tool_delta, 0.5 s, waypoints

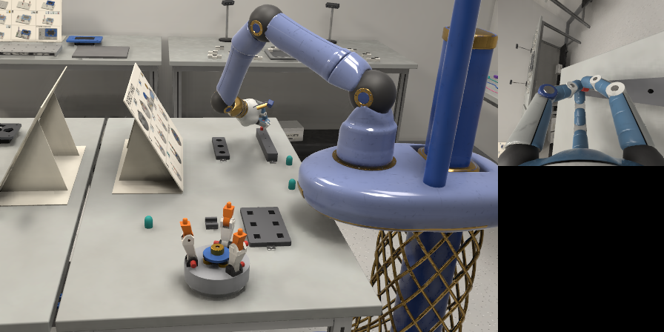R 78 623 1883, 54 44 72, -27 90 -35, 3, tips 0 -5 145, 11 3 146, -12 4 146. Base. Camera 1526, 2 39 92, 100 -4 0

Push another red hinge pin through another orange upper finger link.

R553491375491498526497t500503498i488497494m512495493 B500500500
